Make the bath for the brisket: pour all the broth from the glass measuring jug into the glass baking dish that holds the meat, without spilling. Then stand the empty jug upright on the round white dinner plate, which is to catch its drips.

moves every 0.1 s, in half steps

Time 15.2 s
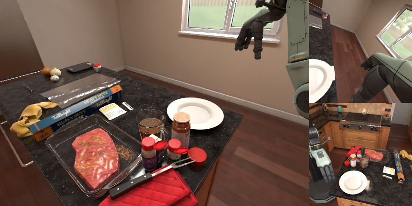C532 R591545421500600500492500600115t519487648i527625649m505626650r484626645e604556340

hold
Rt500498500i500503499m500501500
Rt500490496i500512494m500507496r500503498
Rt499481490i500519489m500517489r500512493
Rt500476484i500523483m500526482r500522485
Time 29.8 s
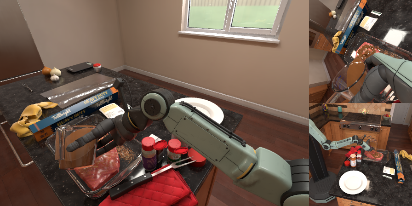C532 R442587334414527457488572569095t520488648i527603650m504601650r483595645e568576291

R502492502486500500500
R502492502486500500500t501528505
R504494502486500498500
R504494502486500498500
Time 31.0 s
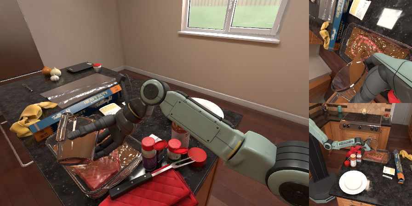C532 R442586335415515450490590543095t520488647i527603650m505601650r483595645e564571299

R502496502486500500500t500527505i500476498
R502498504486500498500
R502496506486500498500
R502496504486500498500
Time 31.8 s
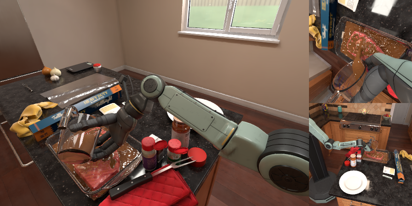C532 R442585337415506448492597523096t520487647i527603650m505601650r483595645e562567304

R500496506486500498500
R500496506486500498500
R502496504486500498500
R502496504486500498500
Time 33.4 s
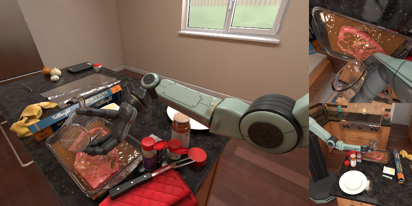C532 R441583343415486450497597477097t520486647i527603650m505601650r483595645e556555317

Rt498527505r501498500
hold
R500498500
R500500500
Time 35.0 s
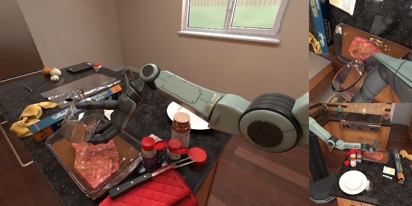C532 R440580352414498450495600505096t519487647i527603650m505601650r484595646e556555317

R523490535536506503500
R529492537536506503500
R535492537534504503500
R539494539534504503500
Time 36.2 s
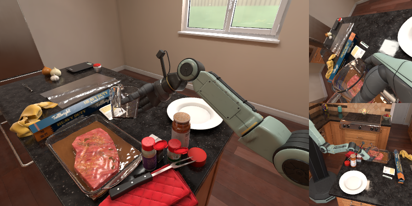C532 R471580380410531471497563577096t518487647i527603650m505601650r484595646e577573308

R569502540534504499500t501526505m501485497r499498500
R571504540534504499500
R573504540534504499500
R575506540534506499500t502526505
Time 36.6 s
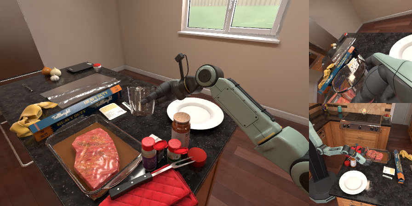C532 R486582390409539483500540591096t518487647i527603650m505601650r483595646e586579303

R575506538534506499500
R575508536534504499500
R575510538534504499500t503526505
R579512538532504499500
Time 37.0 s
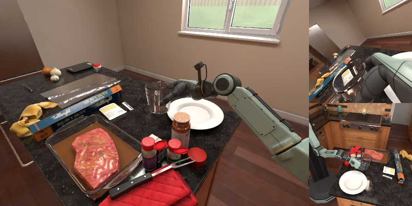C532 R503585399410543497503515599096t518487647i527602650m505601650r483595646e595583297

R585514537526506497500
R591518537518506497500
R593522537508506500500
R591526537502506502500
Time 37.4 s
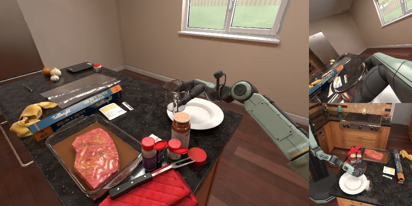C532 R520588407411544506507500600095t518487647i527602650m505600650r483595646e602585294

R585528533498506502500t503527506i499477498r501498500
R579528528498504500500
R565524520
R548518515500502500500t502528506m501487497
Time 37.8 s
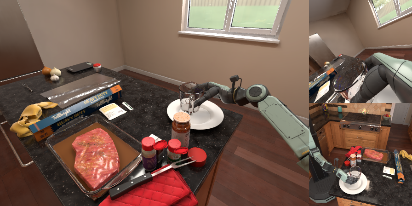C532 R538595414410544509510500600099t519484646i527603650m505600650r484595646e607585295

R532512509
R520508505
hold
hold
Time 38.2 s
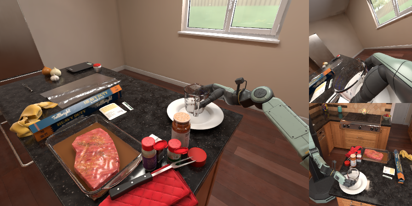C532 R544598416410543509510500599096t519486647i526602651m505600650r484594646e608585296

hold
R502496498498502500500
R502502498
R500510500
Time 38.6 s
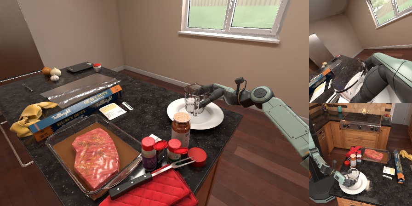C532 R544598416411544510511500599096t520486647i526602651m505600650r484594646e608585295

R500518500
R502522500
R502524498t501527506m501486498r500498500
R502518498
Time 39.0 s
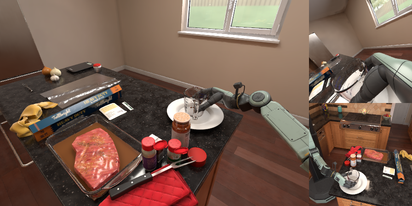C532 R544603416411544510511500599097t519485647i526602651m505600650r484594646e608585295

R502514498
R502508498t502528506i500477497m501487497
hold
R500504500
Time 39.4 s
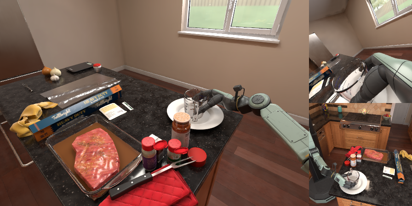C532 R545605416411544510511500599096t519485647i527602650m505600650r484594646e608585295

Rt501527506m501487498
hold
hold
R500498500
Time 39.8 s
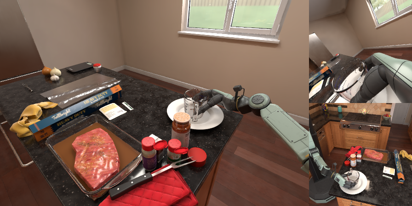C532 R545605416411544510511500599099t520483646i527602650m506600651r484594646e608585295

hold
hold
hold
R500498500
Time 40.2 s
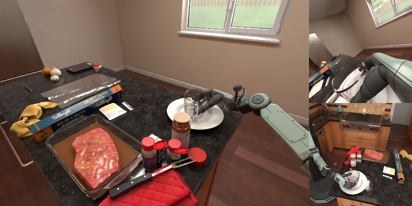C532 R545605416411544510511500599099t519483646i527602650m506600651r484594646e608585295

hold
hold
hold
R500500500500500500500t501523506i499482499m500489498r500499500
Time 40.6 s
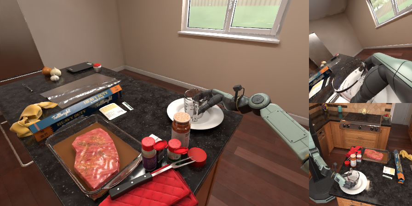C532 R545605416411544510511500599099t519483646i527602650m506600651r484594646e608585295

Rt500508503i500493500m500496500
Rt499500500i500501500m500501500r500501500
Rt500499500
Ri500501500m500501500r500501500
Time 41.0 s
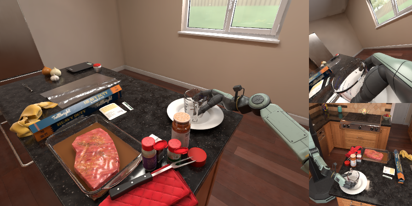C532 R544605416411544510511500599103t518481645i527604650m505602651r483595646e608585295

Rt501500500r500501500
Rt501499499i500502500m500503500r500503500
Rt501495497i500508500m500508500r500508500
Rt500493495i500511500m500514499r500514500
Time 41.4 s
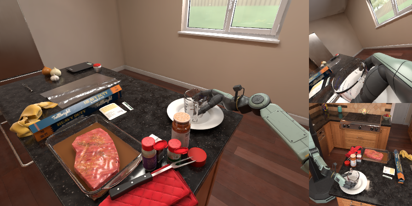C532 R544605416411544510511500599108t520479644i527607650m505605651r483599646e608585295

Rt500493495i500513500m500518499r500518499
Rt502492494i500518495m500519497r500519499
Rt499491494i500517493m500516495r500518497
Rt499491492i500515492m500513494r500519494
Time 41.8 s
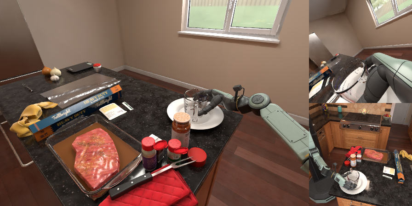C532 R544605416411544510511500599115t521470638i527625648m505626649r483620645e608585295

Rt499495496m500509495r500516493
Rt500499500
Rt500502503
Rt500501501
